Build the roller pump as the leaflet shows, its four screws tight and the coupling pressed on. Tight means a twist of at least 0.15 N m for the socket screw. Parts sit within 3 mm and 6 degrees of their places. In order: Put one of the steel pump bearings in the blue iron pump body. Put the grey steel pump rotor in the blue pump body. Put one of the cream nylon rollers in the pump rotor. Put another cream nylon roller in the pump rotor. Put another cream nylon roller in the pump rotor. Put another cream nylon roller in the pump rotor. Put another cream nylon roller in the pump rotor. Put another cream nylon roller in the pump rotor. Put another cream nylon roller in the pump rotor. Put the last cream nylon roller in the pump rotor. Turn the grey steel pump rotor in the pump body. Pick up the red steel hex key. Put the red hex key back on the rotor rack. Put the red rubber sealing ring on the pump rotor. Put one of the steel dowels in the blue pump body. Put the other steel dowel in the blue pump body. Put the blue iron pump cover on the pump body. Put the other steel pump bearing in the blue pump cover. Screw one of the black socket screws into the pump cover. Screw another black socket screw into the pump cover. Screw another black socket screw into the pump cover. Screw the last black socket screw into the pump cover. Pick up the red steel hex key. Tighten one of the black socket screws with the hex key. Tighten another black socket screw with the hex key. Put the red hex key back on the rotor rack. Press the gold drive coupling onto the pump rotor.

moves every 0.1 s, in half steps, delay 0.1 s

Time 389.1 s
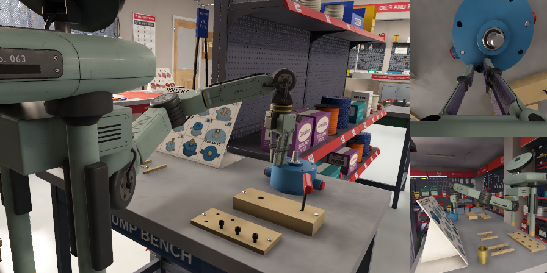C513 R560570497500600500560500420018e473535500

R500500500500400500500
R500500500498394499500e495480494
R500502500498392499500
R500500500500392500500e494478492
R501498498500394500500
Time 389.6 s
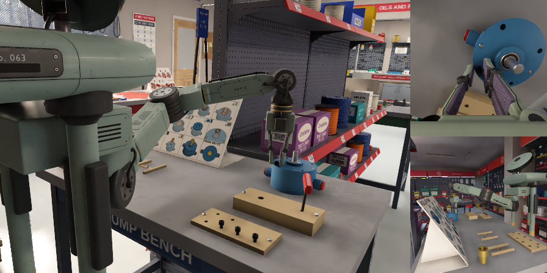C513 R560571498500600500600500501018e472530499

R501498498500392500500e496476493
R500500500500392500500
R501502498500392500500e495476490
R501502498500394500500e499496498
R500500500500394500500
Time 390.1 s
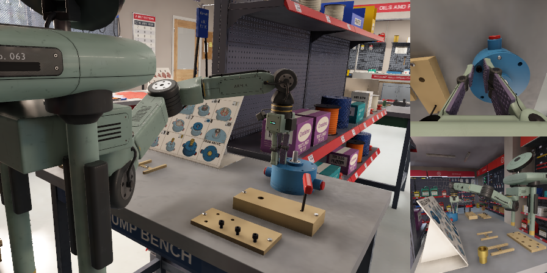C513 R560571497500600500554500584018e471525497

R502500501499392498500
R502500501501392498500e499504502
R500500500500394500500
R502502499498394499500
R502500501498392499500e502502499
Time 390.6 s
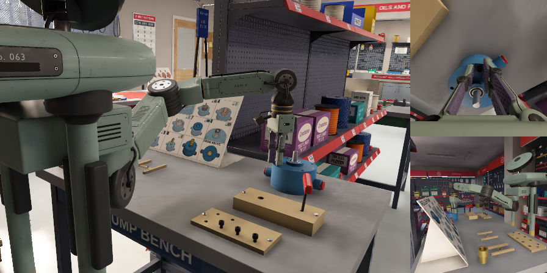C513 R560571498500600500460500592018e471525497

R500498500500394500500
R500500500500394500500e502502501
R500498500500394500500
R499500502500394500500
R499500502500394500500e499502502
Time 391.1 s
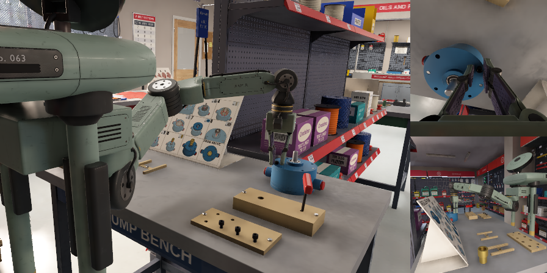C513 R560570498500600500402500517018e471525496

R499500502500394500500
R499500502500394500500
R500500500500394500500e498502499
R500498500501402498500e499510504
R499500502501416498500
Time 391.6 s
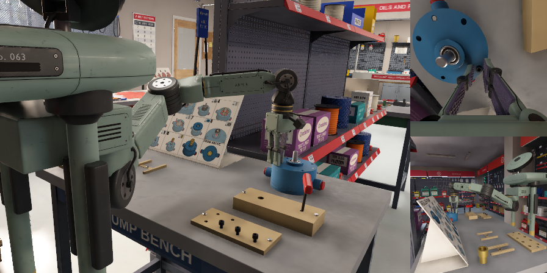C513 R560570498500600500430500428018e471525497

R499500502500438500500
R500500500500458500500
R501500498500476500500
R500500500
hold
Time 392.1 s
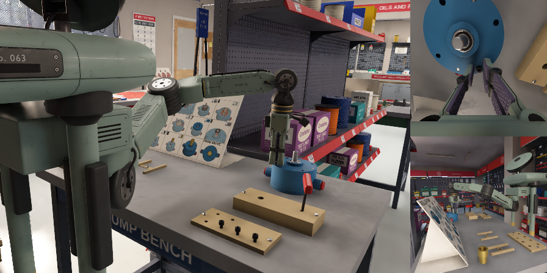C513 R560570498500600501467501406018e471524496

hold
R500500500500500500482
hold
hold
hold
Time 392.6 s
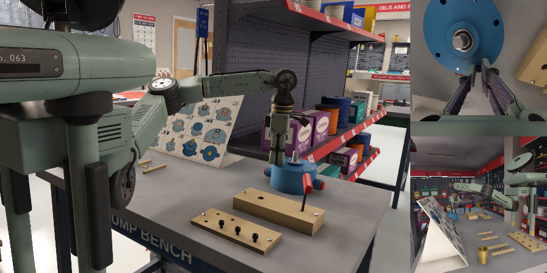C513 R560570498500600501467501406010e471524496

hold
hold
hold
hold
R502502501500516500500
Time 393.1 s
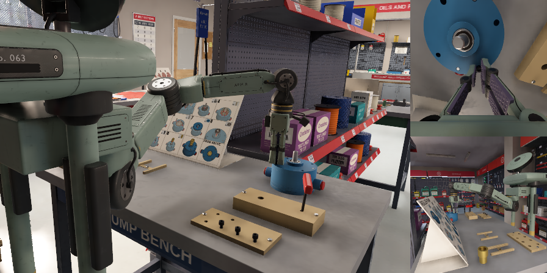C513 R560570498500600501467501406009e471524496

R502502501500534500500e501504502
R502502501500554500500
R502502501500572500500
R502502499500590500500e502518507
R501502498500602500500
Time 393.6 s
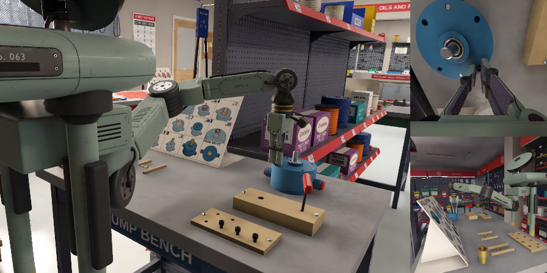C513 R560570498500600501422500437009e472527498

R501502498500606500500e502520507
R501502498500608500500
R501502498500610500500e505520506
R501502498500608500500
R501502498500608500500e505518506
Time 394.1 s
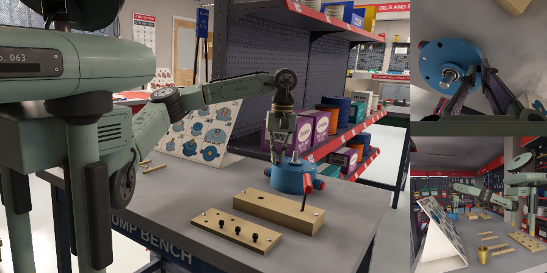C513 R560570498500600501405500530009e473533499

R501502498500606500500
R501502498500608500500e505516506
R500502500500606500500e501508502
R500502500500608500500e497492497
R500502500500608500500e497494497
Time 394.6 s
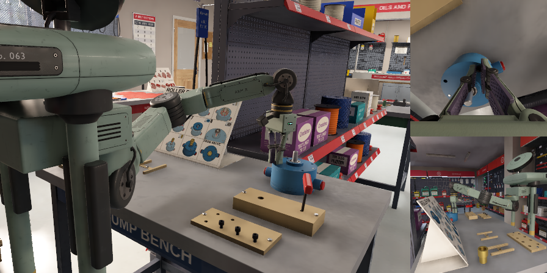C513 R560570498501600500472500596009e473535500

R500502500500608500500
R500502500500608500500e501508502
R500504500500608500500e496490499
R499504502500608500500
R499504502502606501500e501508502
